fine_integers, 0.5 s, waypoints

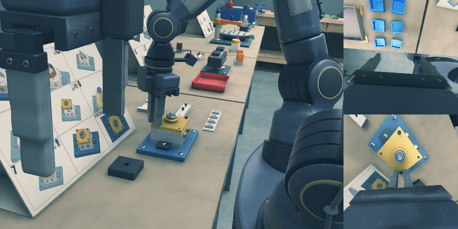R 403 -133 77, 1 2 -100, -79 62 0, 14. L 303 386 283, 0 0 -100, 0 -100 0, 110. Base. Camera 167 625 402, 23 -90 -36, -96 -27 7
40266,-13266,7680,-13666,28065,170,1426,30306,38566,28317,31409,0,-32,11000,0,0,0

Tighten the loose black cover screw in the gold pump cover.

40301,-13265,7673,-26314,16988,295,1426,30313,38538,28326,31418,0,-16,11000,17,21,1
